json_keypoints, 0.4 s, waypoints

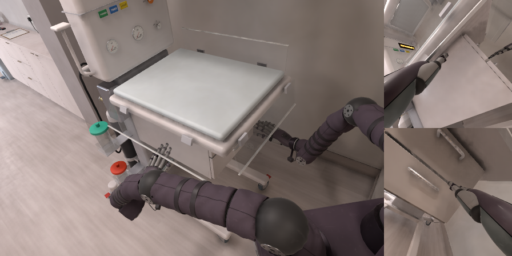R 741 -25 626, 52 41 -75, 59 46 66, 32, tips 61 119 83, 27 160 110, 5 171 116, -18 161 111, -41 136 96. L 593 501 713, 69 -45 -56, -47 30 -83, 30, tips 61 -119 83, 27 -157 113, 4 -170 118, -18 -161 111, -41 -134 100. Camera -196 342 1628, 76 1 -65, -10 -99 -13
{"right": {"points": [678.5, -73.6, 715.9, 725.6, -36.7, 608.7, 756.1, -12.8, 642.8], "thumb": [60.9, 118.5, 82.9], "index": [26.9, 159.6, 110.1], "middle": [4.6, 170.7, 116.5], "ring": [-18.2, 160.9, 111.0], "little": [-41.2, 135.9, 95.8]}, "left": {"points": [510.2, 555.2, 780.0, 581.5, 508.4, 692.0, 605.0, 493.3, 733.2], "thumb": [61.2, -118.6, 82.5], "index": [26.6, -157.2, 113.1], "middle": [4.0, -169.6, 117.7], "ring": [-18.2, -160.5, 111.4], "little": [-40.5, -133.6, 99.6]}}

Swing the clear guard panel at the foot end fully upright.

{"right": {"points": [641.2, -114.4, 754.1, 706.4, -61.6, 664.4, 729.5, -43.2, 707.0], "thumb": [61.0, 118.9, 83.0], "index": [26.9, 159.1, 110.6], "middle": [4.5, 170.8, 115.9], "ring": [-18.0, 161.0, 110.9]}, "left": {"points": [464.2, 599.5, 820.3, 535.4, 553.6, 731.6, 559.5, 538.0, 773.6], "thumb": [61.2, -118.2, 82.8], "index": [27.3, -159.8, 109.8], "middle": [4.9, -170.8, 115.5], "ring": [-18.0, -161.0, 110.9], "little": [-41.2, -136.4, 96.0]}}
